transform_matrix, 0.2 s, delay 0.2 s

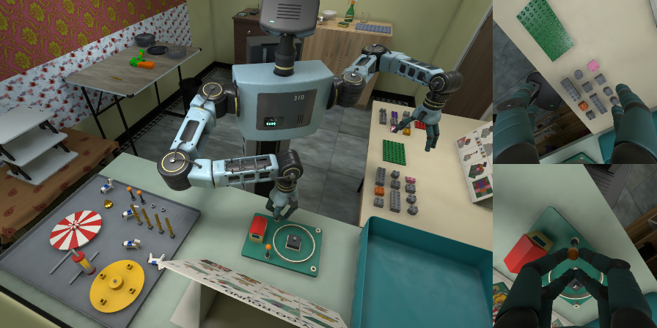R 354 -52 869, -1 1 -100, -32 95 1, 8, tips 18 -13 131, 19 12 130, -19 6 131, -19 -6 131. L 169 506 977, 0 -1 -100, 92 39 0, 112, tips 19 66 131, 19 -66 131, -19 -66 131, -19 66 131. Base. Camera 838 -254 1575, -72 12 -69, 16 99 1
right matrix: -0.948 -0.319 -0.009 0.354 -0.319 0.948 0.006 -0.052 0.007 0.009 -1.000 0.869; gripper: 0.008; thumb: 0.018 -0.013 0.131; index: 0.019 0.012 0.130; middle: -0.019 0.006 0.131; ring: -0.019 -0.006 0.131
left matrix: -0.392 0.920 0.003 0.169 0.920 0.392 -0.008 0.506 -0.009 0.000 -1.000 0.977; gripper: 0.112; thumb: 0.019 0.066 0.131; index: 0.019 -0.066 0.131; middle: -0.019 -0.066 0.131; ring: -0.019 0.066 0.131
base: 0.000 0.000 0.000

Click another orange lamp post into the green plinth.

right matrix: -0.948 -0.319 0.000 0.353 -0.319 0.948 0.011 -0.049 -0.004 0.011 -1.000 0.870; gripper: 0.000; thumb: 0.018 -0.009 0.130; index: 0.019 0.004 0.128; middle: -0.019 -0.005 0.127; ring: -0.019 0.005 0.127
left matrix: -0.392 0.920 0.004 0.169 0.920 0.392 -0.007 0.506 -0.008 0.001 -1.000 0.977
